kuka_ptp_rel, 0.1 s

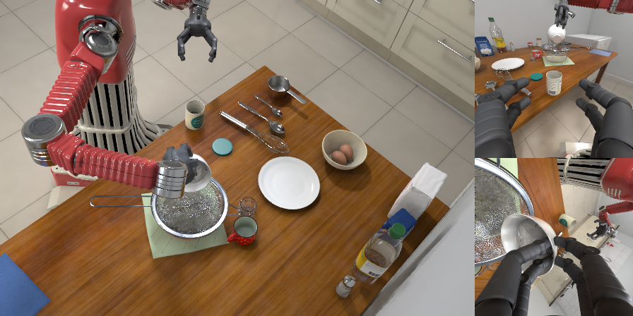R joints 74 106 -59 87 -37 101 63, 330 -543 994, 10 71 -69, -36 67 64, 0, tips 18 -7 146, 18 6 146, -18 4 146, -18 -8 146. L joints 31 29 -36 137 -103 57 -113, 349 -61 914, 3 -97 -24, -100 -3 0, 78, tips 18 47 146, 18 -47 147, -18 -47 146, -18 47 147. Torso joints 305. Camera 353 -1305 2120, 9 56 -82, 99 -1 10

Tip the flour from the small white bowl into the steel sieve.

R: PTP_REL {A1 -0.19, A2 0.03, A3 -1.51, A4 -1.95, A5 2.84, A6 -0.28, A7 -0.24}
